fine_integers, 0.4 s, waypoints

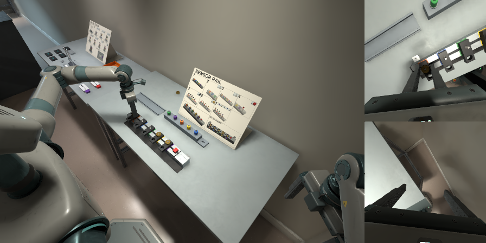R 525 -498 245, 0 0 -100, -65 -76 0, 128. L 527 385 80, 0 0 -100, -34 -94 0, 35. Base. Camera 174 -387 814, 48 51 -71, 71 -70 -1
52478,-49822,24461,29449,-10937,-3,12800,52697,38524,7960,-30906,5419,-30,3522,0,0,0

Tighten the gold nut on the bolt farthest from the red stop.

52488,-49798,24470,29448,-10934,3,12800,52761,38560,7996,-30213,8489,-2,1822,0,-13,0
